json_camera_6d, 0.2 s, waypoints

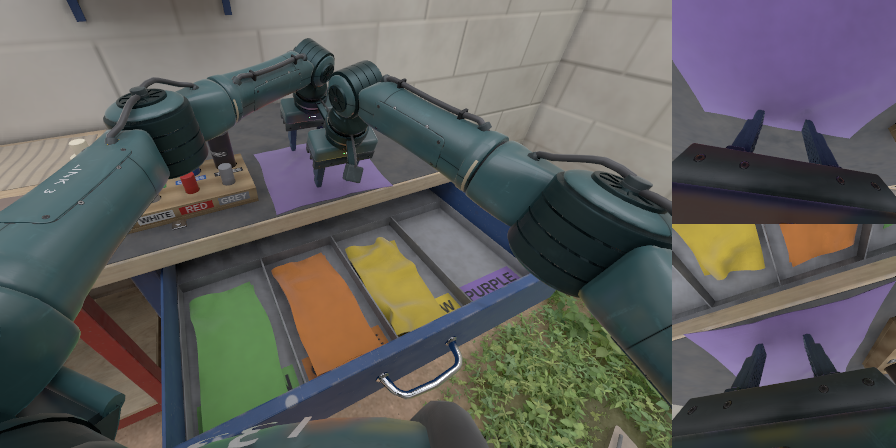R -6 -94 575, -16 42 89, -93 25 -28, 52. L -74 -198 694, -16 42 89, -93 24 -28, 53. Base. Head 19 41. Camera 1178, 0 -75 -66
{"right": {"position": [-0.006, -0.094, 0.575], "rotation": [0.337, 0.874, -0.351, -0.928, 0.245, -0.280], "gripper": 0.052}, "left": {"position": [-0.074, -0.198, 0.694], "rotation": [0.336, 0.873, -0.353, -0.928, 0.244, -0.280], "gripper": 0.053}, "base": [0.000, 0.000, 0.000], "head": [0.329, 0.720]}

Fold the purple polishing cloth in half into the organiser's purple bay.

{"right": {"position": [-0.009, -0.087, 0.577], "rotation": [0.337, 0.874, -0.350, -0.928, 0.245, -0.280], "gripper": 0.052}, "left": {"position": [-0.071, -0.193, 0.700], "rotation": [0.336, 0.871, -0.358, -0.929, 0.243, -0.280], "gripper": 0.053}, "base": [0.000, 0.000, 0.000], "head": [0.330, 0.720]}
